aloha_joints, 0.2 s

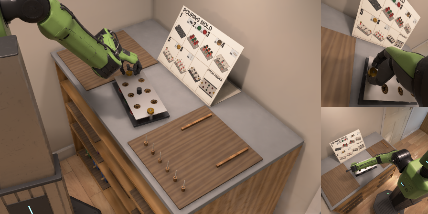R joints -2 35 79 -85 102, 351 -513 66, 0 2 -100, -22 -97 -2, 37, tips 15 20 124, 23 71 125, 5 72 124, -10 40 63. Torso joints 936. Base. Camera -946 -199 1120, 68 -25 -69, -33 -94 1
[-0.037, 0.612, 1.382, -1.486, 1.772, 0.38, 0.015, 0.020, 0.124, 0.023, 0.071, 0.125, 0.005, 0.072, 0.124, -0.010, 0.040, 0.063, 0.936, 0.000, 0.000, 0.000]

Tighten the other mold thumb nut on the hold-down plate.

[-0.187, 0.667, 1.495, -1.230, 1.532, 0.36, 0.015, 0.023, 0.125, 0.023, 0.070, 0.126, 0.006, 0.070, 0.125, -0.010, 0.040, 0.066, 0.936, 0.000, 0.000, 0.000]
